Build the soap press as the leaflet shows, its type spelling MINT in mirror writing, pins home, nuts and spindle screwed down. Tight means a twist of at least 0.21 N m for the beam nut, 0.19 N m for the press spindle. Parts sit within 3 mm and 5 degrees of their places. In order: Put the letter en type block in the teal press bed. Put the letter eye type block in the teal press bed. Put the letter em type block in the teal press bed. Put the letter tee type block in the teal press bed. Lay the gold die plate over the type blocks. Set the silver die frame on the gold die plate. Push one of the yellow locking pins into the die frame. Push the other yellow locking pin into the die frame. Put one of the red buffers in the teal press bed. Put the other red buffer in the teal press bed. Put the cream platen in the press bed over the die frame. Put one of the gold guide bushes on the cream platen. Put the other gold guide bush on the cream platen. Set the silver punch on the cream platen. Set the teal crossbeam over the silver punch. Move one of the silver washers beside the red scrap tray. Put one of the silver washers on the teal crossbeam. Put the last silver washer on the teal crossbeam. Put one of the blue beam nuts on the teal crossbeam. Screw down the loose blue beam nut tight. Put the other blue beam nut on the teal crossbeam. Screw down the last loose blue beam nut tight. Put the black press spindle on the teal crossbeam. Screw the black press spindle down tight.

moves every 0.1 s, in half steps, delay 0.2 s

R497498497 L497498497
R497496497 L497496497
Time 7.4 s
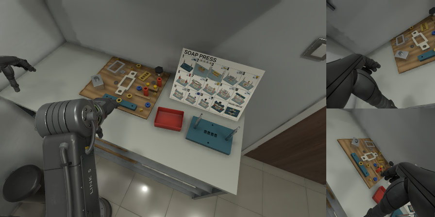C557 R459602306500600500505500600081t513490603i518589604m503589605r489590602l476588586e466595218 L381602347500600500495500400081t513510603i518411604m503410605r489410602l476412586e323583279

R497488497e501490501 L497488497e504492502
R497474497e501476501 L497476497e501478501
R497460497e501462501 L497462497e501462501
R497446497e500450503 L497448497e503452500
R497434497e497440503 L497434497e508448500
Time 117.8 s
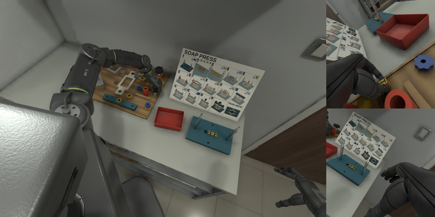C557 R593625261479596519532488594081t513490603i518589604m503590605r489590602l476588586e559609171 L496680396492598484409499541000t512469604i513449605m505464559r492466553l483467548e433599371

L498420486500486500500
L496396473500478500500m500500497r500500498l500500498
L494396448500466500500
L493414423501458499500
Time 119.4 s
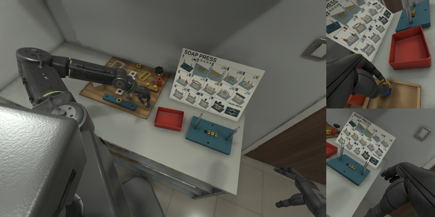C557 R593625261479596519532488594081t513490603i518589604m503590605r489590602l476588586e559610171 L482668369505599484408499460001t513469604i513449605m506463552r491465547l482465543e393592354

L479550487501474499500
L487544493501484499500
L494530494500492500500
L497516497
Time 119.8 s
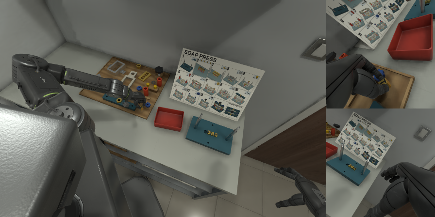C557 R593625261479596519532488594081t513490603i518589604m503590605r489590602l476588586e559610171 L477676367509599486418499443001t513469604i513449605m506463552r491465547l482465543e388595350

hold
hold
hold
hold
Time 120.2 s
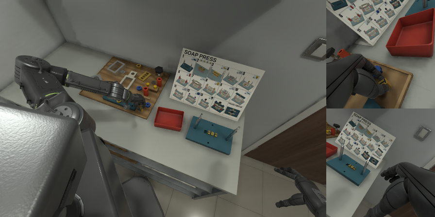C557 R593625261479596519532488594081t513490603i518589604m503590605r489590602l476588586e559610171 L476679367509599486419499441001t513469604i513449605m506463552r491465547l482465543e389597350

L499504499500498497500
L499510499502494496500e500506500
L499512499503494494500e500506500
L499508499502496496500e504500504
L499506499e506498506
L499504499e508494509
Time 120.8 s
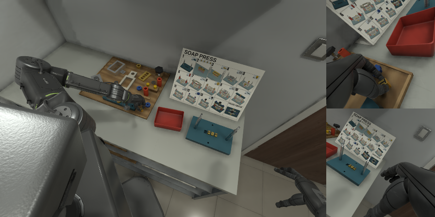C557 R593625261479596519532488594081t513490603i518589604m503590605r489590602l476588586e559610171 L476680367511599487420501440001t513469604i513449605m506463552r491465547l482465543e389598350

hold
hold
L499502499
hold
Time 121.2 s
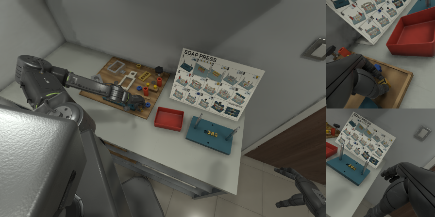C557 R593625261479596519532488594081t513490603i518589604m503590605r489590602l476588586e559610171 L476681367512598487421502439001t513469604i513449605m506463552r491465547l482465543e390597350

L499498499
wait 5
Lt501493498i501508498
L500498497t500501500i500501500
L500496497i500499500e507490507
L500494497t500501500i500499500
L500488497t500501500i500498500
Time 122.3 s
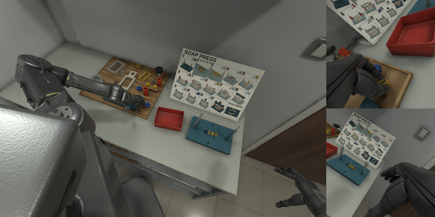C557 R593625261479596519532488594081t513490603i518589604m503590605r489590602l476588586e559610171 L476680367512598487421502439002t513470605i513448606m506463552r491465547l482465543e390597351

L500482497t500502500i500497500
L499474499t500509500i500493500m500501504r500501503l500500501
L499470499t500508500i500495500m500501505l500502505
L499474499i500498500m500500506r500502504
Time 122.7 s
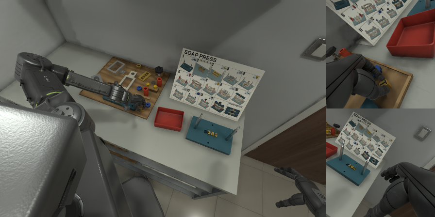C557 R593625261479596519532488594081t513490603i518589604m503590605r489590602l476588586e559610171 L477679366512598487421502439005t512472605i513446606m506463552r491465547l482465543e390595351

L499484499m500500505r500500505l500500502
Lm500500505r500500504l501500501
Lm500500502l501500501
Lm500500502r500500502
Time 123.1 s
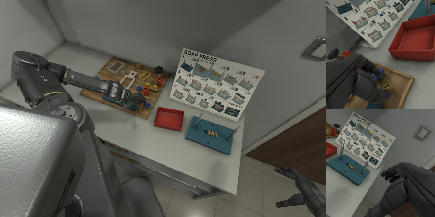C557 R593625261479596519532488594081t513490603i518589604m503590605r489590602l476588586e559610171 L477675366512598487421502439015t512480605i513441606m506463559r491467552l481467547e389594350

Ll500500501
L499498499500502500500l500500501
L499492499501508501500l500500501
L500488500501516501500l500500501
L500484500504528502500
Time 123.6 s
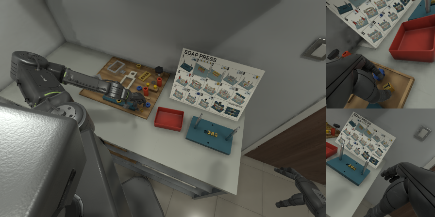C557 R593625261479596519532488594081t513490603i518589604m503590605r489590602l476588586e559610171 L477675366512598487420502439015t512480605i513442606m506464562r491466555l482467549e389593350

L503484500504538502500
L503486500504546502500
L504488499504550502500t501501500i500498500
L506492500504550502500t501502500i500497500
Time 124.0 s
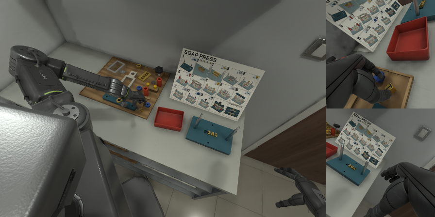C557 R593625261479596519532488594081t513490603i518589604m503590605r489590602l476588586e559610171 L477673367509599487412501452015t512480605i513442606m506464562r491466556l482467550e390589351

L504494502504550502500t500502500e533472523
L504496502506550500500
L504496502506552500500
L503494497507554499500
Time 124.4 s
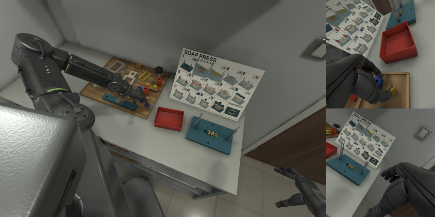C557 R593625261479596519532488594081t513490603i518589604m503590605r489590602l476588586e559610171 L477672367504599487403501477018t513482605i513439606m506464562r491466556l482467550e396582356

L503494497504554499500
L503494497506552497500
L501496499504552499500
L501496499507552499500
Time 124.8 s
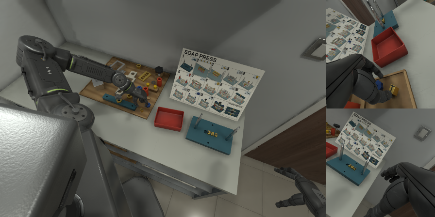C557 R593625261479596519532488594081t513490603i518589604m503590605r489590602l476588586e559610171 L478671367500600490400501505018t513482605i513439606m506464562r491466556l482467550e397584357

L501498499507552499500
L501500499507552499500
L501502499506552497500
L500502500506552497500
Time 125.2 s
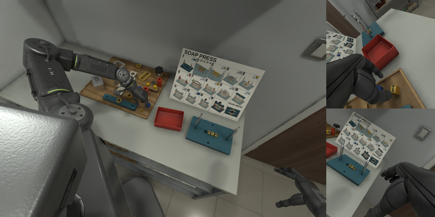C557 R593625261479596519532488594081t513490603i518589604m503590605r489590602l476588586e559610171 L478671367499600494405501532018t513482605i513439606m506464562r491466556l482467550e399587358

L500502500506552497500
L500504500506552497500
L500506500504550499500
L500510500503544497500
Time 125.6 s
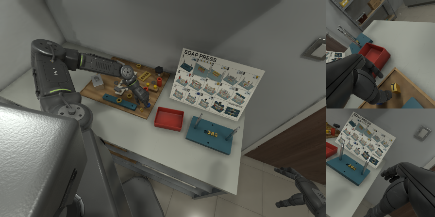C557 R593625261479596519532488594081t513490603i518589604m503590605r489590602l476588586e559610171 L478672368499600497418501557018t513482605i513439606m506464562r491466556l482467550e402589361

L500512500503538497500
L500514500503530497500
L499516499501522499500
hold
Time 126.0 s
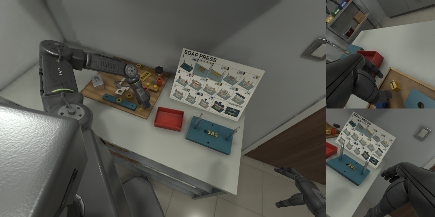C557 R593625261479596519532488594081t513490603i518589604m503590605r489590602l476588586e559610171 L478673368500600499434501575018t513482605i513439606m506464562r491466556l482467550e406592363

L499506499
hold
hold
hold
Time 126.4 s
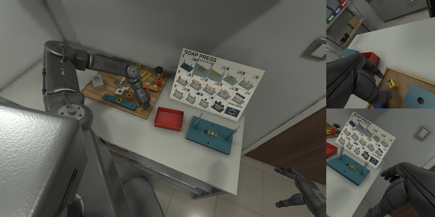C557 R593625261479596519532488594081t513490603i518589604m503590605r489590602l476588586e559610171 L478675368500600499440501580018t513482605i513439606m506464562r491466556l482467550e409593364

L493510493503500500500
L489520488503502500500
L490528487
L493528490t500496500i500504500
L497522494t500493500i500506500
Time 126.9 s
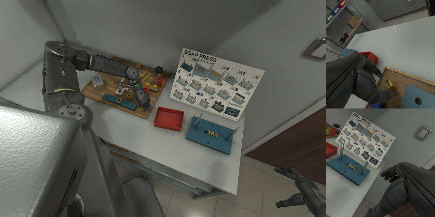C557 R593625261479596519532488594081t513490603i518589604m503590605r489590602l476588586e559610171 L478677367500600500440500580018t513482605i513439606m506464562r491466556l482467550e409593364

L499514499i500506500
L499508499t500495500i500507500
Lt500495500i500507500
Lt500495500i501507500
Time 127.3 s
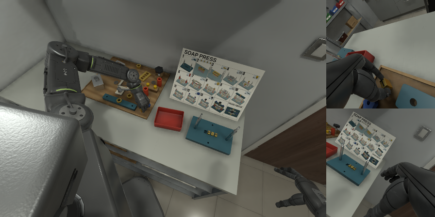C557 R593625261479596519532488594081t513490603i518589604m503590605r489590602l476588586e559610171 L477681367500600500441500580009t513476605i513444606m506464562r491466556l482467550e410594365

Lt500496498i501505498
Lt501490497i502510496m500500498r500500498l501500499
Lt501484495i502515494m500500497l501500498
Lt502484495r500500497
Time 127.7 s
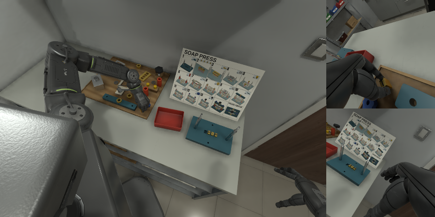C557 R593625261479596519532488594081t513490603i518589604m503590605r489590602l476588586e559610171 L477681367500600500441500580007t512475605i513448606m506464562r491466555l482467550e410594365

Li503515495m500500497l501500498
L499496499i503515495r500500498l501500498
L500490497501498501500m500500497r500500498
L503480500501494501500i501516494r500500498l500500498
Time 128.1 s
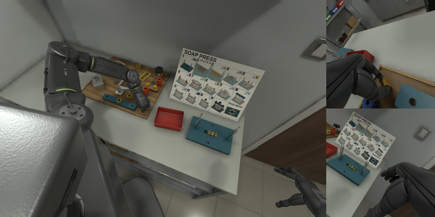C557 R593625261479596519532488594081t513490603i518589604m503590605r489590602l476588586e559610171 L477681367500600500441500580005t513473605i514448606m506463559r492466553l483467547e410594365

L514468503503484500500
L527460508504474499500m500500497r500500498l500500498
L551450513504462499500
L570444519504454499500
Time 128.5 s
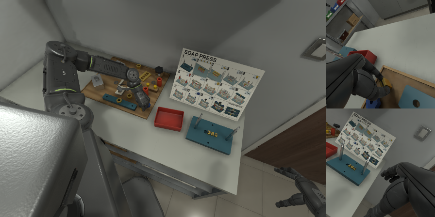C557 R593625261479596519532488594081t513490603i518589604m503590605r489590602l476588586e559610171 L478678367500600501437499578005t513474605i513448606m506463556r492467550l482467545e409593364

L590440522504450499500m500499499r500499498l500499499
L600442524504446499500
L606444524507446499500
L610448522507446499500
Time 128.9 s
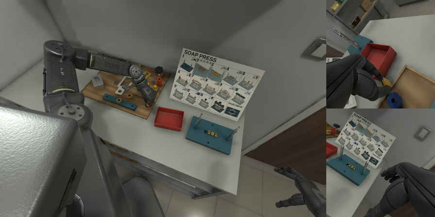C557 R593625261479596519532488594081t513490603i518589604m503590605r489590602l476588586e559610171 L489670370499600504420497560005t513474605i513448606m506463553r492466548l482466544e409592364

L613452520507446499500
L617456518506446500500
L618460517506446500500
L620462513506444500500e594512523
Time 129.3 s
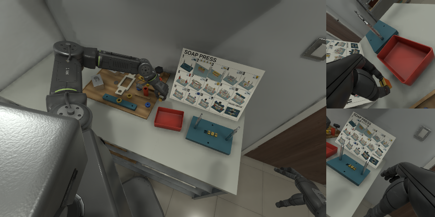C557 R593625261479596519532488594081t513490603i518589604m503590605r489590602l476588586e559610171 L506663374497600506406495535006t513474605i513448606m506462553r492466548l482466543e416594367

L619466509508444500500
L616470503507444502500
L610478494507446502500
L605486486507446502500
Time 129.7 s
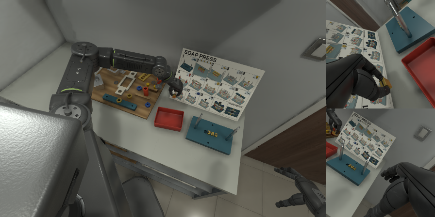C557 R593625261479596519532489594081t513490603i518589604m503590605r489590602l476588586e559610171 L525657376494600507400493506006t513474605i513448606m506462553r492466548l482466543e429597371

L598494473507446502500
L591498463506444503500
L585504450506444503500
L576508438504444504500
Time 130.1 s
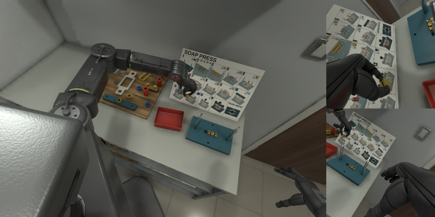C557 R593625261479596519532488594081t513490603i518589604m503590605r489590602l476588586e559610171 L541655374490599507403492477006t513474605i513448606m506462553r492466548l482466543e446599372

L565514427506446506500
L557520418506446506500e614508463
L550526411504446504500e614494457
L546530406504446504500e617484449
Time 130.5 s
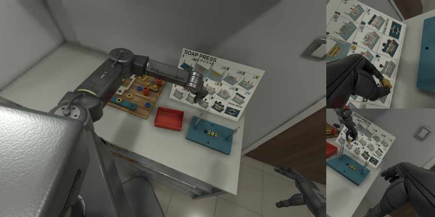C557 R593625261479596519532488594081t513490603i518589604m503590605r489590602l476588586e559610171 L553657364485599505414490450006t513474605i513448606m506462553r492466548l482466543e463601368

L539536402503446506500e617478441
L533538402503446506500e619466431
L528542404503446506500e614462422
L523544414501448504500e604466418
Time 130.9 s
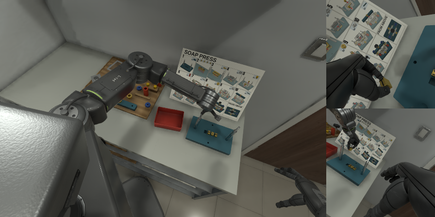C557 R593625261479596519532488594081t513490603i518589604m503590605r489590602l476588586e559610170 L560662350481598502432488427006t513474605i513448606m506462553r492466548l482466543e481600361

L517544431501452504500e591480419
L511542448500458503500e571492430
L504540466500470503500e551504446
L500532483500480503500e529506464
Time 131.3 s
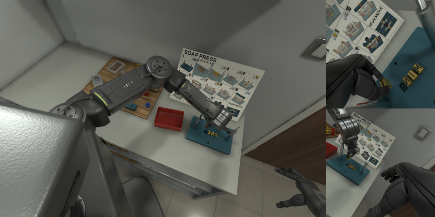C557 R593625261479596519532488594081t513490603i518589604m503590605r489590602l476588586e559609170 L564670336478598496455487412006t513474605i513448606m506462553r492466548l482466543e497595349

L499522493500490500500e516504479
hold
hold
L497500500
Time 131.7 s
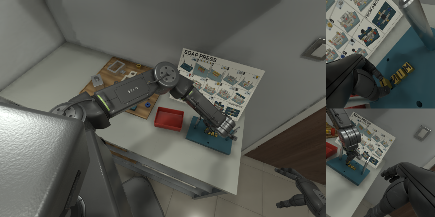C557 R593625261479596519532488594081t513490603i518589604m503590605r489590602l476588586e559609170 L564675333478597494466486407006t513474605i513448606m506462553r492466548l482466543e503595343

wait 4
L494498503
hold
hold
hold
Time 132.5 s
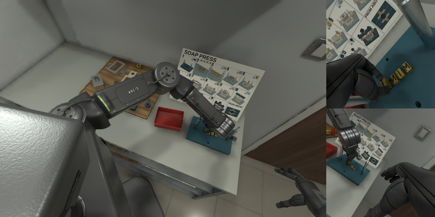C557 R593625261479596519532488594081t513490603i518589604m503590605r489590602l476588586e559610170 L564675333478597494466487407006t513474605i513448606m506462553r492466548l482466543e503595342

hold
L499500501
L497502503499502499500
L497506503497506497500e499496501
L497508503e501494499
L497510503e509494492
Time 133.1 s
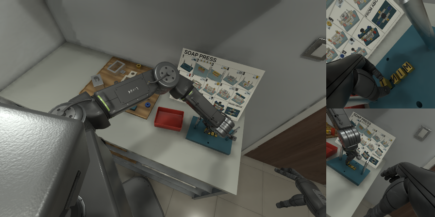C557 R593625261479596519532488594081t513490603i518589604m503590605r489590602l476588586e559610170 L564675333478597494466486407006t513474605i513448606m506462553r492466548l482466543e503595343

L499508501
L500506503
L501502501502500496500
L499502501503500489500
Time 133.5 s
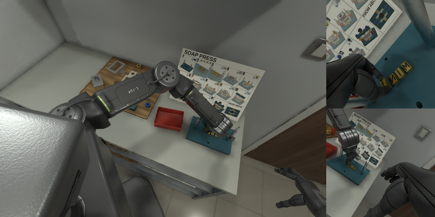C557 R593625261479596519532488594081t513490603i518589604m503590605r489590602l476588586e559610170 L564677334479598494463486408006t513474605i513448606m506462553r492466548l482466543e503594342

L494504500505500482500
L490506498506500475500
L487508498508500470500
L487506498508500470500
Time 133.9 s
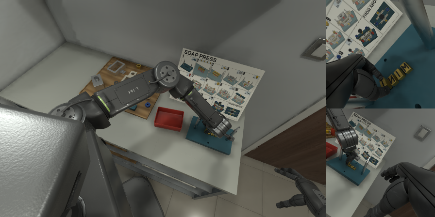C557 R593625261479596519532488594081t513490603i518589604m503590605r489590602l476588586e559610170 L565678334483598495463489408006t513474605i513449605m506462553r492466548l482466543e503593343

L490504498506500478500
hold
hold
Lt501484495m500500499r500499499l500499499
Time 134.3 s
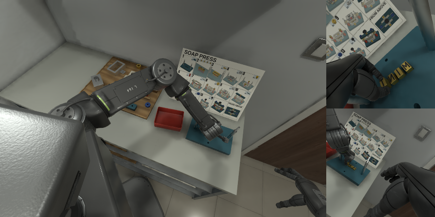C557 R593625261479596519532488594081t513490603i518589604m503590605r489590602l476588586e559610170 L564679334498600499462498408006t513474605i513449605m506462553r492466548l482466543e500593346

hold
hold
Lt500492498i501508498
L497500500t501500500i500501500m500500501r500501501l500501501
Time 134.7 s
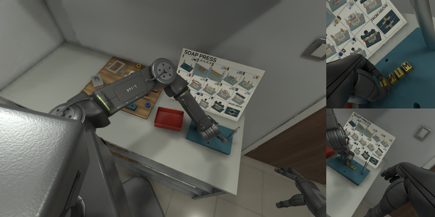C557 R593625261479596519532488594081t513490603i518589604m503590605r489590602l476588586e559610170 L564679333500600499462500408006t513474605i513449605m506462553r492465547l482465542e500593346

Lt500501500i500499500
Lt500501500i500498500
Lt500501500i500498500
Lt500502500i500497500
Lt500505500i500493500m500500502r500500502l500500501
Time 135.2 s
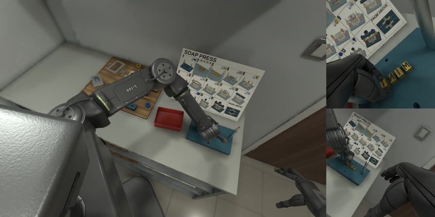C557 R593625261479596519532488594081t513490603i518589604m503590605r489590602l476588586e559610170 L564679333500600499462500408009t513476605i513447606m506462553r492466548l481466543e500594346

Lt500506499i500493499m500500504r500499504l501501504
Li500493499m499500505r500500504
Lm499500505
L497496500t500499500i500500501m500501505r500501504l500500504
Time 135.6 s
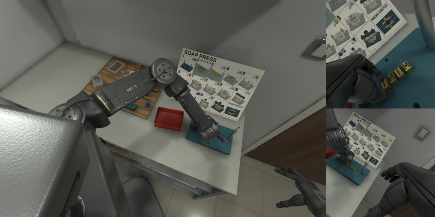C557 R593625261479596519532488594081t513490603i518589604m503590605r489590602l476588586e559610171 L564679333500600499462500408015t513480605i513442605m506463555r492466550l482466545e500594346

L497494500t500495499i500503500l500500503
L497488500t501489498i501509499m500501500r499500500l500500501
L497482500t501484497i501513497m500500497r500500497l500500498
L497474500t499503501i499499501m500500501r500500501l500500501e503482500
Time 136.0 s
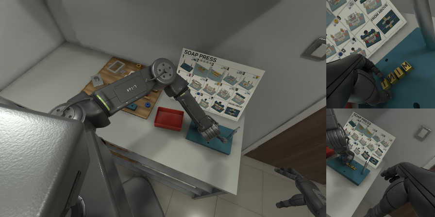C557 R593625261479596519532488594081t513490603i518589604m503590605r489590602l476588586e559610170 L564679333500600499462500408016t513481604i513440605m506464561r492467555l482467549e500593346

L497468500t499508502m500500502r500500502l500500501
L496466501r500500502
L499466501i500498500
L497474500
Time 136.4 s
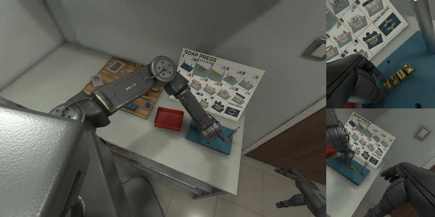C557 R593625261479596519532488594081t513490603i518589604m503590605r489590602l476588586e559610170 L564676333500600499462499408010t513476604i513444605m506464561r492467555l482467550e500591347

L497484500
hold
hold
hold
